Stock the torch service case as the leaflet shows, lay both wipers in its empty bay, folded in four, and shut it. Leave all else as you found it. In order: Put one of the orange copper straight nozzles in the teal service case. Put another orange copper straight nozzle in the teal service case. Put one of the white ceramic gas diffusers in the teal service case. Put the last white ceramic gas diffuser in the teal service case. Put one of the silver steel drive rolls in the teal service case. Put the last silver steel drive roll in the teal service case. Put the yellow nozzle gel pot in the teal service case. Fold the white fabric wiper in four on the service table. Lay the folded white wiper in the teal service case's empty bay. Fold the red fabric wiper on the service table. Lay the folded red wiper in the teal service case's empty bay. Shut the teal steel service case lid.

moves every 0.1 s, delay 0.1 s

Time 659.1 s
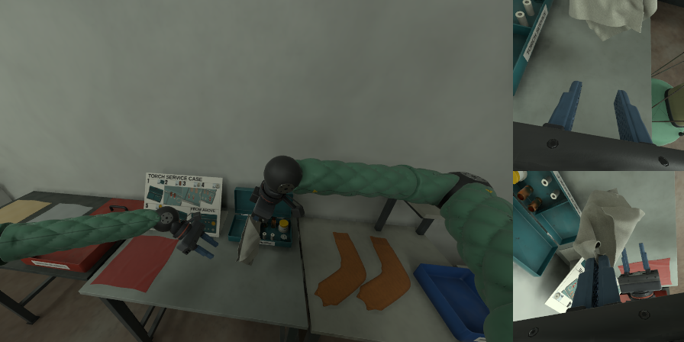C530 R501600350471592526469517406003e639569339 L462649352577563488488496401040e321575289

hold
hold
hold
hold
hold
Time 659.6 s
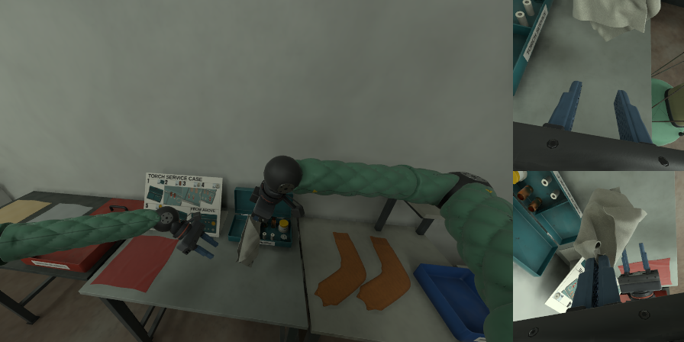C530 R501600350471592526469517406003e639569339 L462649352577563488488496401040e321575289

hold
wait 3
R501499499500501500500 L502499498500500500486
R502499500 L502498498500499499500
R502498500500502500500
L501498500500498498500
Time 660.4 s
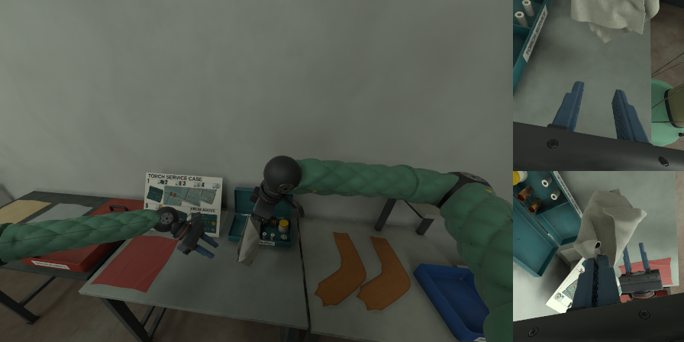C530 R501600350472592526468517407003e639569340 L462649352577562488488496401035e321575288

R501499499500503500500 L502498500500497497500
R502499500500504500500 L502498499500497497500
R501499500501505500500 L502497498501496497500
R501499500501506500500 L502497498501495496500
R501499500500507501500 L503497498500495495500
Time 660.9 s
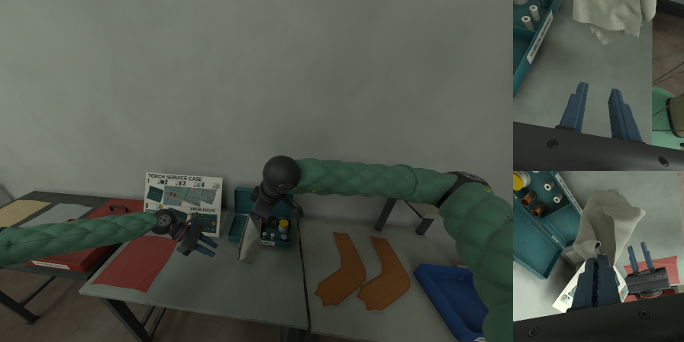C530 R501600351473592528463517408003e638569340 L463648353580559492493496400026e320576286

R501499500500508501500 L503497498500494494500
R502499501500508500500 L503496498500494494500
R501499501500508500500 L503496497501493493500
R501498501500508500500 L504496498501493493500
R501498500500509500500 L503497497500493493500
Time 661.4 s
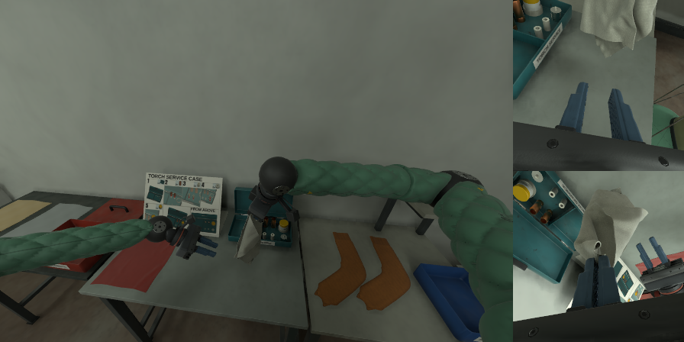C530 R501600352477592532450517415003e636569342 L464647352587549502504497400026e318579281

R501498500500509500500 L503496498500493494500
R501499500500509500500 L503496498500493494500
R501499501500508500500 L503496499501493493500
R502499501501508500500 L503497499501493493500
R502499500501509500500e493498504 L504496500501493494500
